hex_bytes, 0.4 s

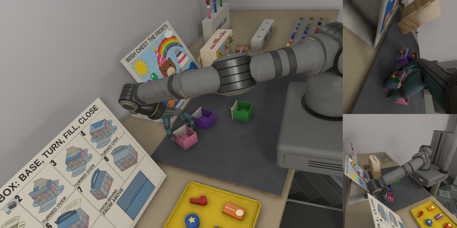R -92 643 730, 18 95 -26, 82 0 58, 57, tips 13 5 105, 17 79 107, 4 71 105. Base. Camera 677, -12 61 79, 98 19 0

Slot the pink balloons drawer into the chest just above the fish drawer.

80080080080080080044F80080C8008058208007FA7F9802800800800
